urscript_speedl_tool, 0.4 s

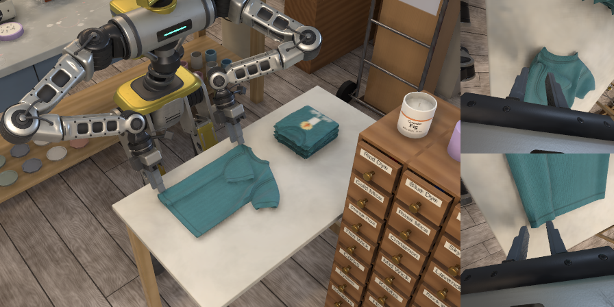R -238 1093 1000, 26 92 -31, 59 -40 -70, 31. L -6 1092 1194, 26 91 -31, 58 -40 -70, 30. Base. Camera 1139, -2 70 72, 100 2 0

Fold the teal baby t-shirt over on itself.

speedl(in_tool([0.003, 0.018, -0.030, 0.10, 0.00, 0.00]), a=5) # right
rq_move(184) # right
speedl(in_tool([0.001, 0.012, -0.034, 0.10, 0.00, 0.00]), a=5) # left
rq_move(186) # left
set_base([0.000, 0.000, 0.000])
